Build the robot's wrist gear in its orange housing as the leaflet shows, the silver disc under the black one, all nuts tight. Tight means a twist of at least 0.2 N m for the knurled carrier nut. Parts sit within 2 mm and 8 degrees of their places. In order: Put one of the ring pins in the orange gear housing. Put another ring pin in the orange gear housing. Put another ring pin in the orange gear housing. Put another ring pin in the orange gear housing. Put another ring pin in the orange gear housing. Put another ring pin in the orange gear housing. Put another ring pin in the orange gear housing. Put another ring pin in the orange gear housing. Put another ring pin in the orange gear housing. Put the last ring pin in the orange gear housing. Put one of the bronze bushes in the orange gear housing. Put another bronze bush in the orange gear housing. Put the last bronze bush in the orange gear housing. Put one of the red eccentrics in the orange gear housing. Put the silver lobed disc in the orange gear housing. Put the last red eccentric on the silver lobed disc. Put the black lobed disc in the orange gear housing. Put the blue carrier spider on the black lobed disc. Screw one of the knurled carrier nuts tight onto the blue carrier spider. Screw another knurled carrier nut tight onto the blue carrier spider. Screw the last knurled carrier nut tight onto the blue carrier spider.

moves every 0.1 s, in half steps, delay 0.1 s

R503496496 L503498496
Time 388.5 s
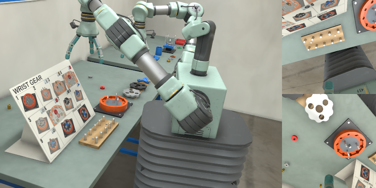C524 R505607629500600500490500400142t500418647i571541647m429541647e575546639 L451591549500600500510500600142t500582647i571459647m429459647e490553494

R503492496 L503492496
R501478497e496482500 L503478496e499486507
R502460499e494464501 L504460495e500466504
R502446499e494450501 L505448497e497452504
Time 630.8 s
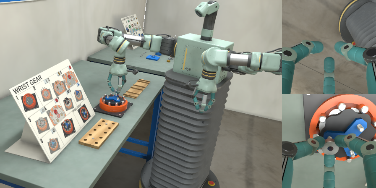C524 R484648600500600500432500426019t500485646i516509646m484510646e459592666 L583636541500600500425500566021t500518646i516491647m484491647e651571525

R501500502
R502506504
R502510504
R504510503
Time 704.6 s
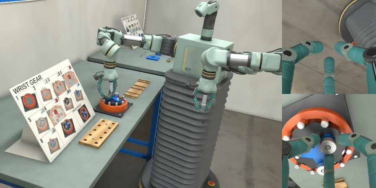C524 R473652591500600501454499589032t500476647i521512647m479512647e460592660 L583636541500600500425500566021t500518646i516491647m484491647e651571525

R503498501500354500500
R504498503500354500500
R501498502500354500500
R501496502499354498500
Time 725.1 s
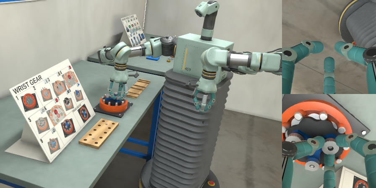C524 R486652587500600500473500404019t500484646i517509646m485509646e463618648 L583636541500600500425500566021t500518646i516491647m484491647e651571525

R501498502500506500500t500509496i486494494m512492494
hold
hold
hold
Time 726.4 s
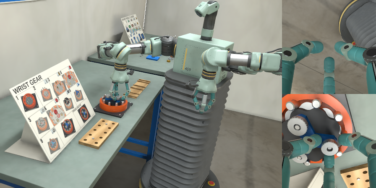C524 R486652587500600500544500410030t500478647i521513646m481511647e462610650 L583636541500600500425500566021t500518646i516491647m484491647e651571525

R503496501499358498500
R503496501500358500500
R503496501498358501500
R501496502498358501500
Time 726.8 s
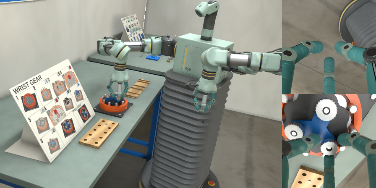C524 R486652587500600500597500474032t500476647i521512646m479512647e461604651 L583636541500600500425500566021t500518646i516491647m484491647e651571525

R501496502500358500500
R501496502500358500500
R501498502500358500500
R503498501500358500500
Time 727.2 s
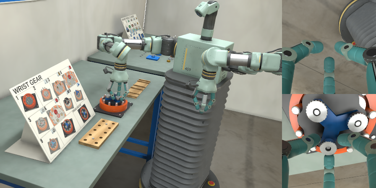C524 R486652587500600500583500555032t500476647i520512646m479512647e460599652 L583636541500600500425500566021t500518646i516491647m484491647e651571525

R503498501500358500500
R503496501500358500500
R501496502500358500500
R501496502500358500500
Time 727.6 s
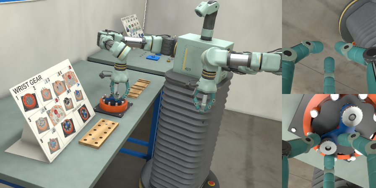C524 R486652586500600500513500599032t500476647i520512646m479512647e461594652 L583636541500600500425500566021t500518646i516491647m484491647e651571525

R501496502500358500500
R503496501500358500500
R503496501500358500500
R503496501500356500500
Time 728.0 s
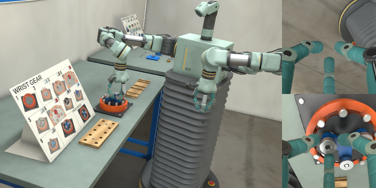C524 R486652586500600501434499575032t500476647i520512646m479512647e461590652 L583636541500600500425500566021t500518646i516491647m484491647e651571525

R501496502500356500500
R501498502500358500500
R501498502500358500500
R503498501500358500500
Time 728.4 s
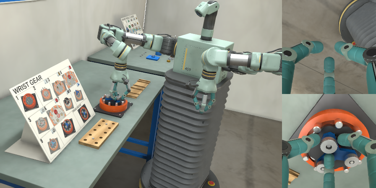C524 R486652586499600500400499500032t500476647i520512646m479512647e461586652 L583636541500600500425500566021t500518646i516491647m484491647e651571525

R503496501500358500500
R503496501500358500500
R501496502500366500500
R501498502500404500500
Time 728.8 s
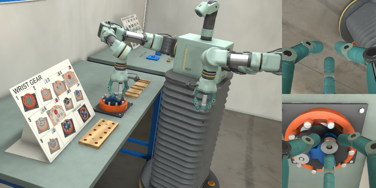C524 R486652586500600500434500425032t500476647i520512646m479512647e462582652 L583636541500600500425500566021t500518646i516491647m484491647e651571525

R501496502500450500500
R503498501
hold
hold
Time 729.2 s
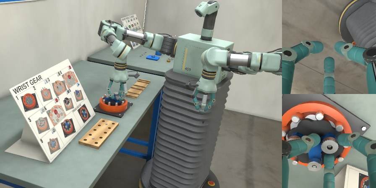C524 R486651586500600500471500404032t500476647i520512646m479512647e462581652 L583636541500600500425500566021t500518646i516491647m484491647e651571525

hold
Rt500505500i497498501m504497500
R501498502500510500500i496498501m505497500
R501498502500550500500t500505500i496498500m505497500
R501496502500598500500t500505500i494497500m505497500
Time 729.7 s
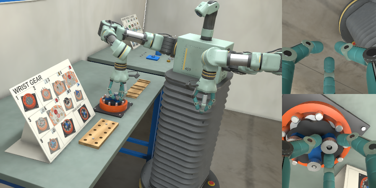C524 R486652586500600500470500405026t500480647i519511647m482511647e462581652 L583636541500600500425500566021t500518646i516491647m484491647e651571525

R501498502500632500500t500501499i498499499m505497499
R501498502500644500500t500504498i494497497m505497497
R501498502500646500500t500510495i487493493m511493493
R503496501500646500500t500516493i480489489m517490490
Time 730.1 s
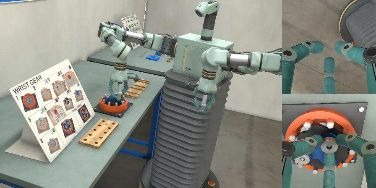C524 R486652586500600500418500443022t500481647i517509647m485509647e462584652 L583636541500600500425500566021t500518646i516491647m484491647e651571525

R503496501500646500500t500517492i480489488m517489489
R502496499500646500500t500516492
R500496500500648500500
R500496500498648501500
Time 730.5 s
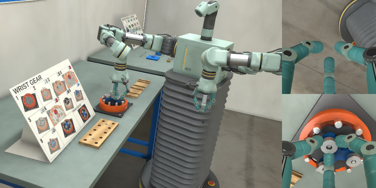C524 R486652586500600501404500526019t500482646i516509647m486508646e461587652 L583636541500600500425500566021t500518646i516491647m484491647e651571525

R501496502499648503500i482488489
R500496500501646502500
R500496500500646500500
R500496500500646500500
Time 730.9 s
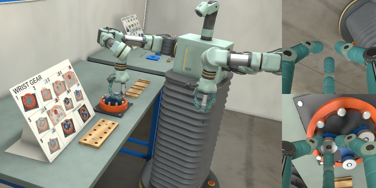C524 R486652586500600500459500591019t500482646i515509646m485508646e461592652 L583636541500600500425500566021t500518646i516491647m484491647e651571525

R499496503498646501500
R499496503501646502500
R499496503500648500500i483487489m518490489
R499496503500648500500
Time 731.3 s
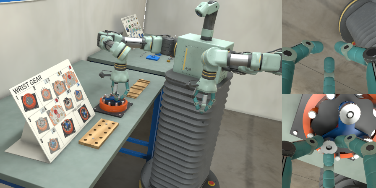C524 R486652586500600500543500590019t500482646i515510646m485508646e460596652 L583636540500600500425500566021t500518646i516491647m484491647e651571525

R499496503500648500500
R499496503501646502500
R499496503500646500500
R500496504500646500500
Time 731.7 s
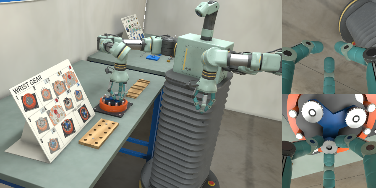C524 R486652586500600500597500524019t500482646i516509646m485509646e461601652 L583636540500600500425500566021t500518646i516491647m484491647e651571525

R500496504500646500500
R502496504502646499500
R502496504500648500500
R502496504500648500500
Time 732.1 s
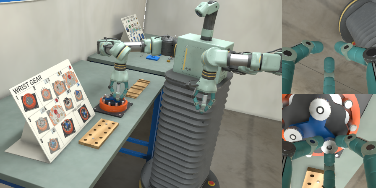C524 R486652586500600500581500441019t500483646i516509646m486509646e461606651 L583636540500600500425500566021t500518646i516491647m484491647e651571525

R502496504500646500500
R502496504500638500500i482486489m517489490
R504496503500598500500
hold
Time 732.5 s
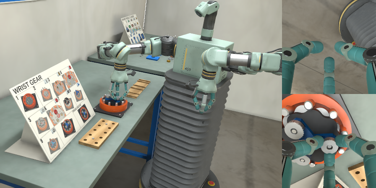C524 R486652586500600500507500400019t500483646i517509647m486509646e462612650 L583636541500600500425500566021t500518646i516491647m484491647e651571525

hold
R504496503500502500500
hold
hold
Rt500512495i486490492m512491493
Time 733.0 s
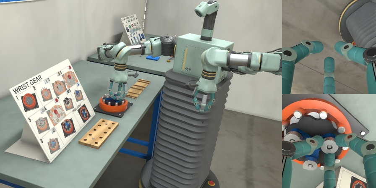C524 R486652586500600500485499401019t500482646i517509647m486509646e462614650 L582636541500600500425500566021t500518646i516491647m484491647e651571525

R504496503500490500500t500504499i495496498m504497498
R504494503500450500500t500499500i501500500m499500500
R504496503500404500500t500498500i502501500m499501500
R501496502500370500500t500497500i503501500m498502500
R501496502500358500500t500496499i504501499m498502499
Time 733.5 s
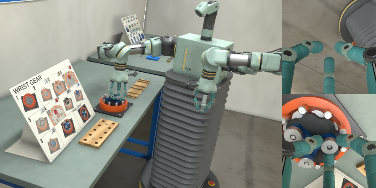C524 R486652586500600500509500400024t500481647i518510647m483509647e462612650 L583636541500600500425500566021t500518646i516491647m484491647e651571525

R501496502500354500500i503501500m499502499
R503498501500354500500t500498500m498502500
R502498499500352500500m498501500
R502498499500354500500i500501500
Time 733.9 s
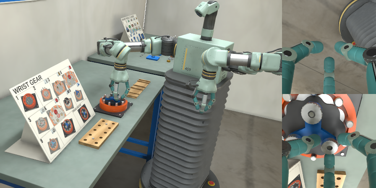C524 R486652586500600500581500442030t500477646i521511647m481512646e461605651 L583636541500600500425500566021t500518646i516491647m484491647e651571525

R501496502500354500500
R501496502498354501500m499500500
R501496502498352501500t500499500
R501496502500352500500
